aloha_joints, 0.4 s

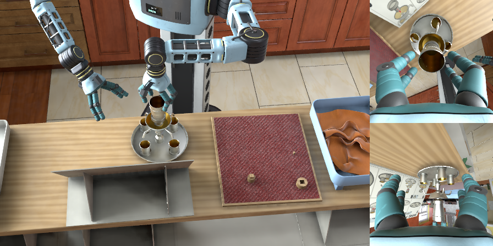R joints -66 131 41 114 140 -18 -150, 454 -79 111, 16 69 -71, -97 22 0, 112, tips 19 -66 131, 19 66 131, -19 66 131, -19 -66 131. L joints 103 36 -93 100 -79 93 -33, 463 112 228, 0 0 -100, -14 -99 0, 60, tips 19 38 131, 19 -38 131, -19 -38 131, -19 38 131. Torso joints 668. Base. Camera 1494 602 1525, -58 -22 -78, -36 93 0
[1.797, 0.628, -1.619, 1.753, -1.383, 1.619, -0.583, 0.54, 0.019, 0.038, 0.131, 0.019, -0.038, 0.131, -0.019, -0.038, 0.131, -0.019, 0.038, 0.131, -1.153, 2.292, 0.712, 1.994, 2.451, -0.317, -2.621, 1.00, 0.019, -0.066, 0.131, 0.019, 0.066, 0.131, -0.019, 0.066, 0.131, -0.019, -0.066, 0.131, 0.668, 0.000, 0.000, 0.000]

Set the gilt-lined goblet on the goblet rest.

[1.838, 0.615, -1.586, 1.722, -1.339, 1.672, -0.591, 0.54, 0.019, 0.038, 0.131, 0.019, -0.039, 0.131, -0.019, -0.039, 0.131, -0.019, 0.038, 0.131, -1.152, 2.292, 0.712, 1.994, 2.451, -0.317, -2.621, 1.00, 0.019, -0.066, 0.131, 0.019, 0.066, 0.131, -0.019, 0.066, 0.131, -0.019, -0.066, 0.131, 0.668, 0.000, 0.000, 0.000]
